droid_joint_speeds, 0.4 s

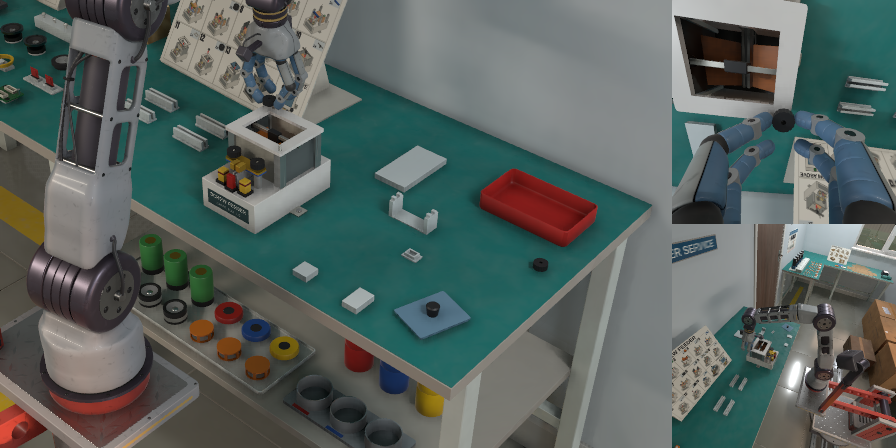R joints -10 13 96 0 67 -88, 832 91 152, 7 2 -100, -14 99 1, 23, tips 18 -20 146, 18 19 147, -18 19 147, -18 -19 147. Torso joints 156. Base. Camera -389 -1053 1100, 62 51 -59, 64 -76 2

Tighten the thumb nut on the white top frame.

[0.00, 0.00, 0.00, 0.00, 0.00, 0.00, 0.97, 0.000, 0.035, -0.018, 0.000, -0.055, -0.030, 0.000, -0.052, -0.027, 0.000, 0.052, -0.027, 0.000, 0.000, 0.000, 0.000]
